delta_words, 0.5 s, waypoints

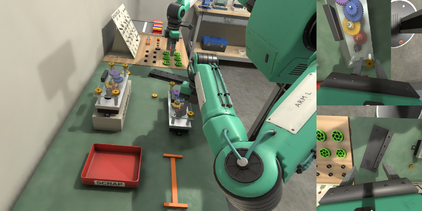R 110 397 1021, 0 100 0, 19 0 -98, 80. L 174 452 542, 0 100 0, 94 0 -33, 36. Base. Camera 552, 6 62 78, 99 -10 0

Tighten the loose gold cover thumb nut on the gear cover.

R right 0 L down 1 cw 2 close 17 B500500500
